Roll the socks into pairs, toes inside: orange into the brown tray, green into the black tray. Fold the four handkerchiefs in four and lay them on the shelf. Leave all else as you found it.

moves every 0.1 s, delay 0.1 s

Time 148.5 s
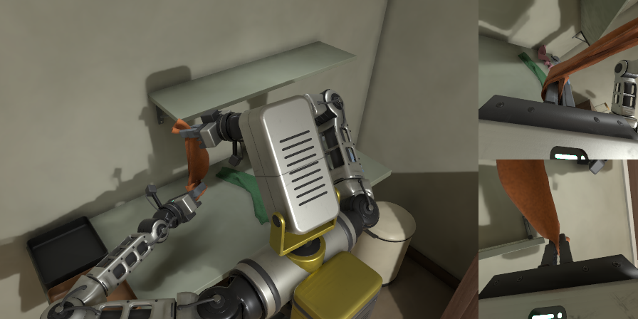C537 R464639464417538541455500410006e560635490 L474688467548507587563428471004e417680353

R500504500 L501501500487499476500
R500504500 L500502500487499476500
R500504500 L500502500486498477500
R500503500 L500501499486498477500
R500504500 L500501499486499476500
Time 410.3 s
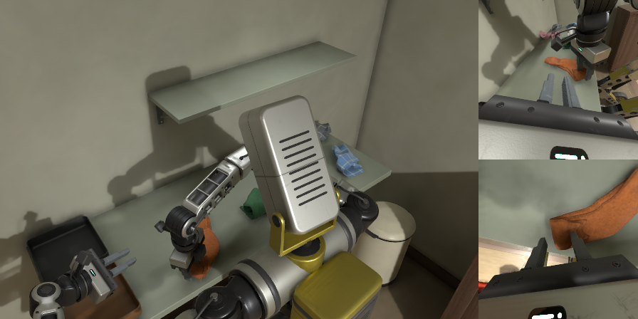C537 R469726421504599513532487594046e513657467 L434695409557528577566541436017e440676305

R500507500501500500500
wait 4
R500501500
hold
hold
R500500500500500500495
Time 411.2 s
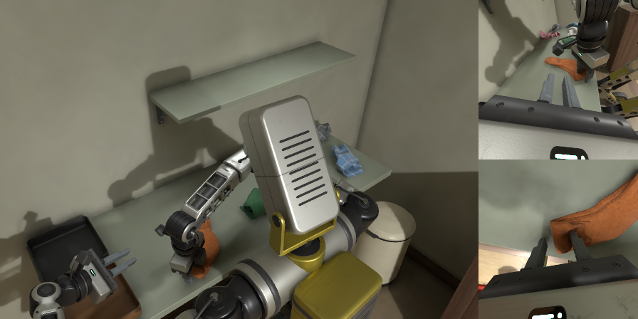C537 R469727421504599514532486594046e513658466 L434695409557528577566541436017e440676305

R501500501
R501501501500500500495
R501501502
R501500502499500500495
R501500503
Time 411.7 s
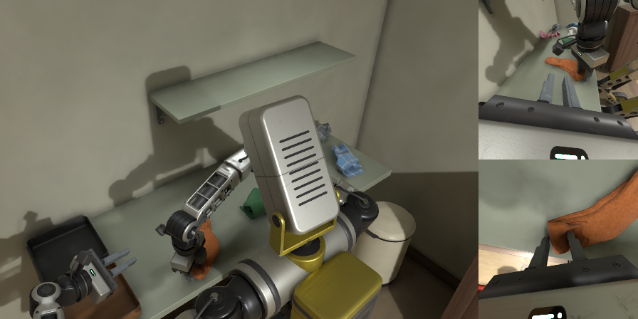C537 R469727422504599513532486594031e513657467 L434695409557528577566541436017e440676305

R501501502500500500494
R500501503
R500501503500500500495
R501501503
R501501502500500500495
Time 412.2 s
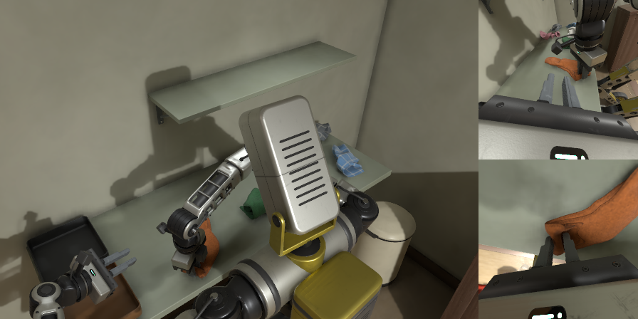C537 R470727423504599513532486594016e514657468 L434695409557528577566541436017e440676305

R501502503
R501502503500500500494
R501501503
R501501502500500500497
R501502503
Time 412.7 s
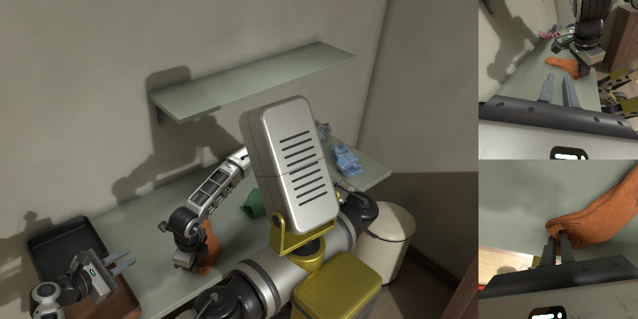C537 R470727424504599514532486594007e515657469 L434695409557528577566541436017e440676305

R501501503
R501501503
R501501503
hold
hold
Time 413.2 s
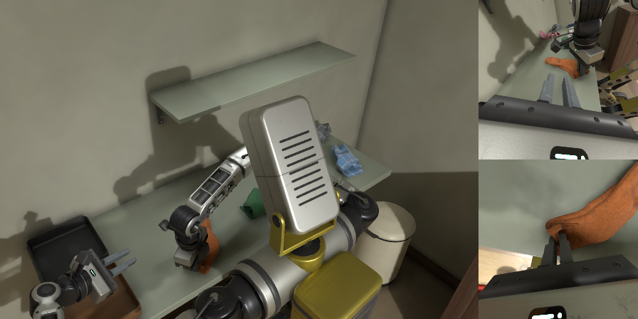C537 R471727425504599513531486594007e515657470 L434695409557528577566541436017e440676305

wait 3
R499499499498500501500
R498495497495500502500
R497491496492501502500
R497488496490501503500
R498488497488500504500
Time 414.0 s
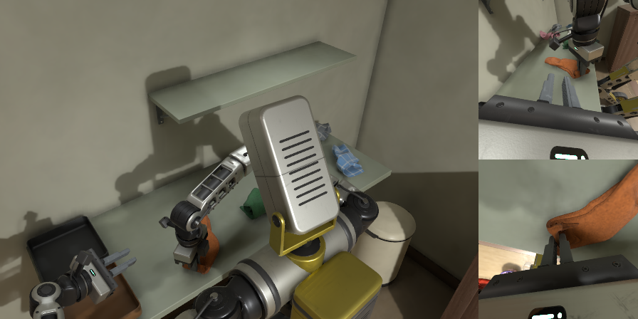C537 R470724424502600504533495594007e518658474 L434695409557528577566541436017e440676305

R500489499486500505500
R500490501486500505500
R501491502486500505500
R501494503486500505500
R501496504486500505500
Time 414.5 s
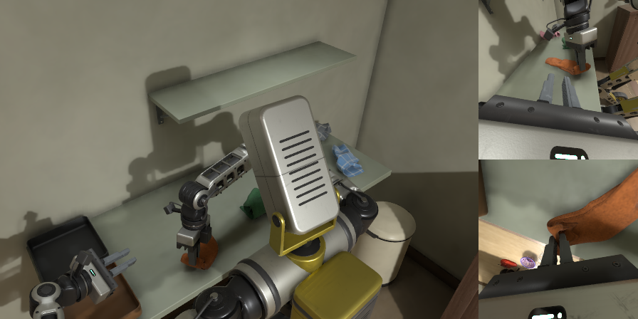C537 R470718424492597476531525591007e528663486 L434695409557528577566541436017e440676305

R501496504486499505500
R501497505486499504500
R502497506487499504500
R502498507487500505500
R502498507486500505500
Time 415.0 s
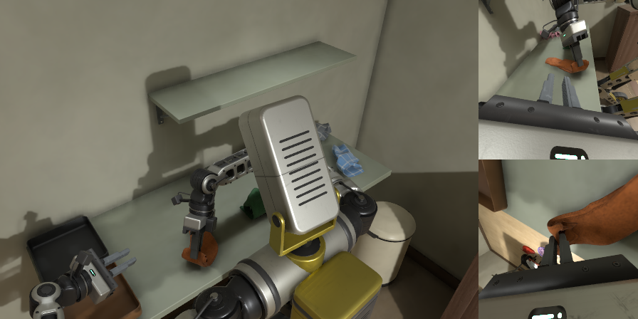C537 R471717427485587454527548583007e538674495 L434695409557528577566541436017e440676305

R502498508486499505500
R502499507486499505500
R502501507486499504500
R501503507486499504500
R502504508487499504500
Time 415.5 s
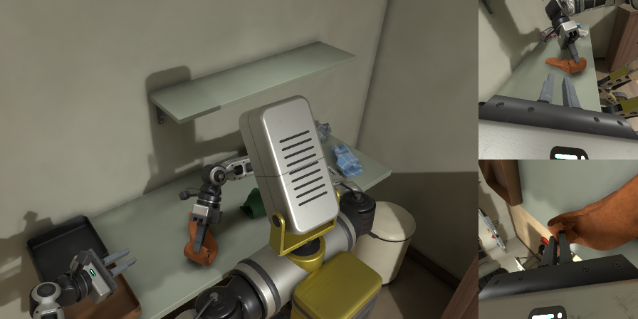C537 R472716431479570432521571567007e548687500 L434695409557528577566541436017e440676305

R502505508489499504500
R501505508491499503500
R501508508494499502500
R502510508
R502510507499499500500
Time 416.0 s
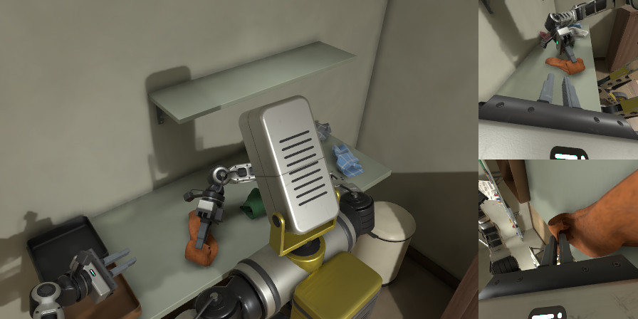C537 R472720435477556421516583554007e554696500 L434695409557528577566541436017e440676305

R501508505
hold
R500501500
hold
hold
R501501502501497500500
